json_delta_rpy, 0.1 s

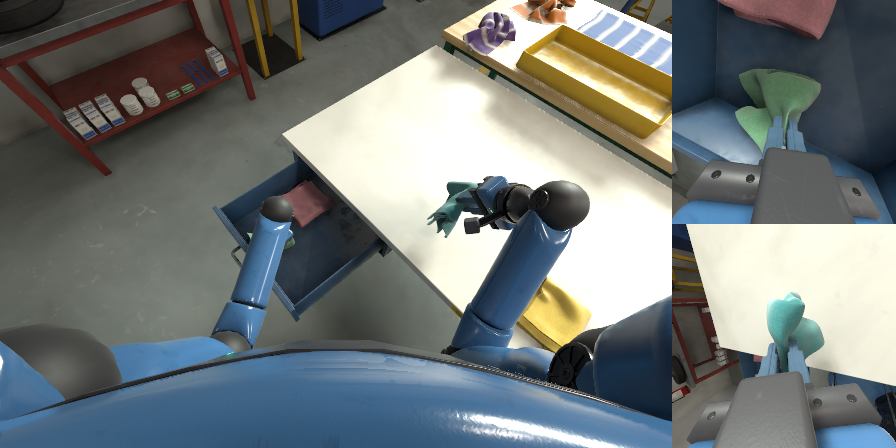R 458 -290 970, 55 20 -81, -60 -59 -54, 16. L 478 189 721, 12 24 -96, -63 -74 -26, 8. Base. Head 0 62. Camera 95 0 1544, 47 0 -88, 0 -100 0

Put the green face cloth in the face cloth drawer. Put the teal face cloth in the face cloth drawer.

{"right": {"grip": 0.10}, "left": {"position": {"x": -5.0, "y": -1.3, "z": -7.6}, "rotation": {"roll": 1.3, "pitch": -0.2, "yaw": -1.3}, "grip": 0.05}}
